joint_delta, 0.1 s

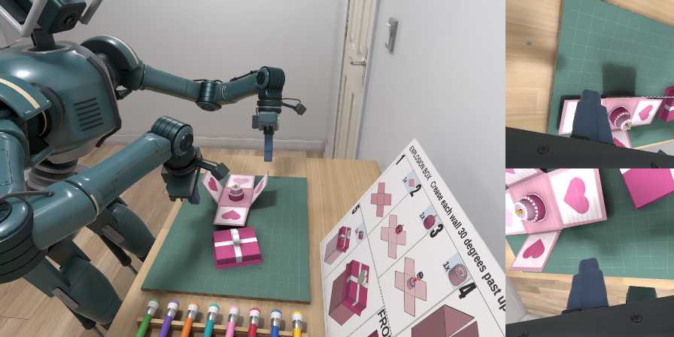R joints 77 56 -78 124 -86 73 -114, 372 -124 84, 0 40 -92, 0 -92 -40, 0. L joints 62 26 -48 85 76 -98 48, 522 91 84, 0 -37 -93, 0 -93 37, 0. Torso joints 353. Base. Camera 589 -783 541, -11 86 -49, 99 12 -2

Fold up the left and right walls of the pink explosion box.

R530461475452471577501500 L509539446595488457572500 B500500500
